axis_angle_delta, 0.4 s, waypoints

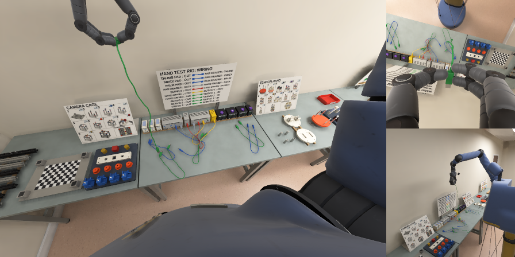R 587 107 735, 0 0 -100, -17 99 0, 7, tips 0 -17 158, 15 11 160, -15 14 160. Base. Head -12 52. Camera 130 -19 875, 60 -13 -79, -21 -98 0

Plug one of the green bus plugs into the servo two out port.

position: 0.0 0.0 0.0; gripper: 0.0; thumb: 0.0 0.5 -0.3; index: 0.0 -0.4 -0.3; middle: 0.0 -0.4 -0.2
base: 0.0 0.0 0.0
